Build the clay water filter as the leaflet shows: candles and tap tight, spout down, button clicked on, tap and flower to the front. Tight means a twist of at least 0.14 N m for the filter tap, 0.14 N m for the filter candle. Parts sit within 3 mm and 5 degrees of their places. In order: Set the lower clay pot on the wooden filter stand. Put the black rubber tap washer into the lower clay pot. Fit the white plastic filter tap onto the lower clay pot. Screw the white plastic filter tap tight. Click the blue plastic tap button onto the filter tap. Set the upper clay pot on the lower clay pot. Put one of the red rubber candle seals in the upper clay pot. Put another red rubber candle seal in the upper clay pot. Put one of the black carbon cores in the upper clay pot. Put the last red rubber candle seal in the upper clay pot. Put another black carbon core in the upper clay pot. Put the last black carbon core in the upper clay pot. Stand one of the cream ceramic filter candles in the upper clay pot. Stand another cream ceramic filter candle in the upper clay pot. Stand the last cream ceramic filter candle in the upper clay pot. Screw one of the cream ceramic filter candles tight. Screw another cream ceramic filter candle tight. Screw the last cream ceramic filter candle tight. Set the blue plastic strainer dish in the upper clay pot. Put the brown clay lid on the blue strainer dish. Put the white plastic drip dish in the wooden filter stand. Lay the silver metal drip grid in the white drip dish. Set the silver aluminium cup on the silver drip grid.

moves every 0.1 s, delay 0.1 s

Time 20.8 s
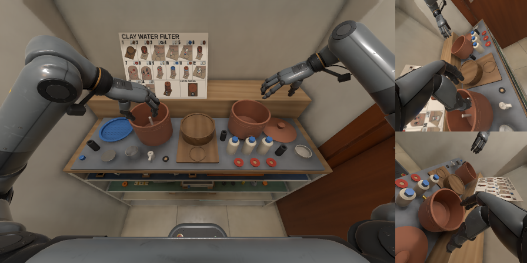C550 R588584373502597524400503496096t517491623i529603624m506605625r482604621e618555280 L460576331491597521407500462051t517487624i527420625m506419625r484419621e385577266 E500550

R500502501t500504500i500495500m500496500r500496500 L543506519501505500500
R500502501t500504500i499494500m500495500r500495500 L543506520501506499500
R500502500t500499499m500496500r500496500 L543506519501506499500
R500502500t500503500i500496500m500495500r500495500 L542506519502506499500
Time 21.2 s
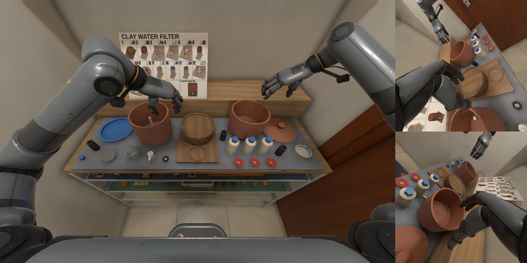C550 R588585373502597523400503496085t517496624i528596625m506599625r483597621e618555280 L478579340492597522405499470051t517487624i527420625m506420625r484419621e394576282 E500550

R500501500t500505500i500496500m500495500r500495500 L543505519502506499500t500499500
R499501500t500505499i499495500m500496500r500495500 L543505519501506500500m500501500r500501500
Rt500504499i500495500m500495500r500495500 L543505519501506500500t500497500i500502500
R500502500i500495500m500495500r500495500 L543506520502506499500t500499500i500501500
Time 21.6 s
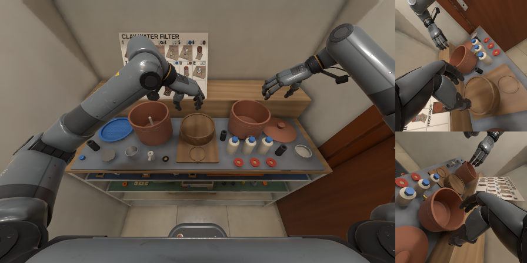C550 R588585373502597523400503496073t517502624i528591625m506593625r483591621e618555280 L497581349494597524402499479049t517486624i526421625m506420625r484420621e408575295 E500550

R500502500t499504500i500496500m500495500r500495500 L544506520502506499500i500500499
R500502500500501500500i500495500m500495500r500495500 L544505520501506499500i500499500
Rt500503500i500495500m500495500r500495500 L544505520501505499500
R500501500t500503500i500495500m500495500r500495500 L543506519502505500500i500500501r500501500
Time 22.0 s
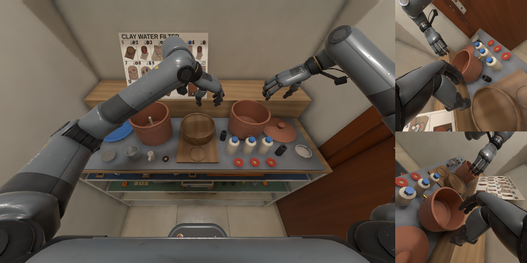C550 R588586373502597523400503497063t517506624i527585625m506587625r484585621e618556280 L516584358496597525401500487049t517486624i527421625m506421625r484420621e424573304 E500550

R500502500t500503500i500496500m500495500r500496500 L542506518502506500500i500501500m500501500
R500504500t500503500i500495500m500495500r500495500 L540508517501506499500
R500509500t500503500m500495500 L536512516501504499500
R499513500t500504500m500496500e501502498 L530516514501503499500
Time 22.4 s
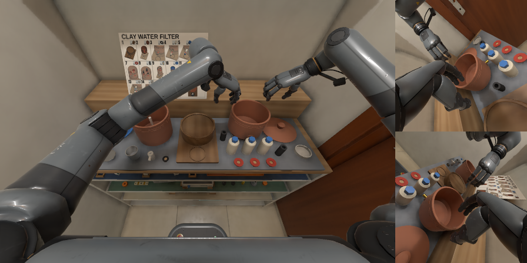C550 R588588373502597523400503497054t517509624i527579625m506581625r484580621e618557279 L533588366498596527400499495048t517486624i526422625m506421625r485421621e441569309 E500550

R499518499t500504500e501503498 L524521511501503499500
R500522499t500504500e501506498 L518523509
R500525500t500502500i500498500m500499500 L512525506
R500525501t500506499i500496499m500498499 L507526504
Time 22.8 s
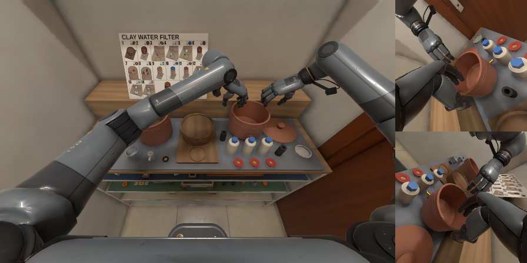C550 R588598373502597523400503497049t517513624i526578625m506579625r485579621e618559279 L542598370499596527400500497048t517486624i526422625m506421625r485421621e449570309 E500550

R499523501t500502500i500499500m500500499 L504524502
R499522499i500501500 L503522501
R500520499m500501500 L502520500
R500518500 L500518499
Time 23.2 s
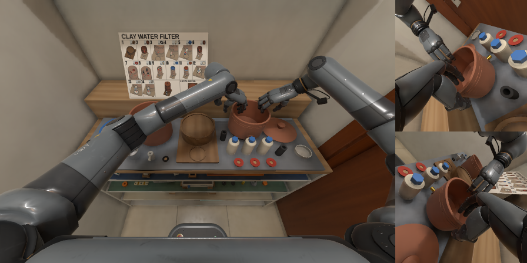C550 R588608373502597523400503497046t517515624i526577624m506578624r485579621e618563278 L543608371499596528400500497048t517486624i526422625m506421625r485421621e450575307 E500550

R500515500i500501500 L500515500
R500512500 L500512500
R500508499 L499509500
R499505499 L500505500
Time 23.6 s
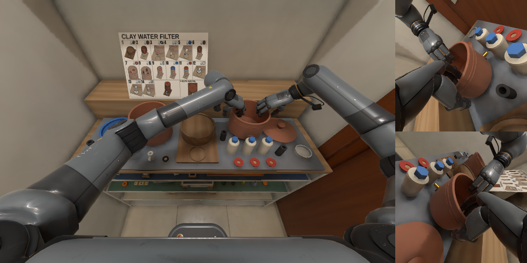C550 R588613373502597523400503497046t517515624i526578624m506578624r485579621e618565278 L543614371499596528400500497048t517486624i526422625m506421625r485421621e450577306 E500550

hold
hold
hold
R501499500t500505500i500496501m500496501r500495500 Lt500495500i500505500m500505500r500505500
R502499500
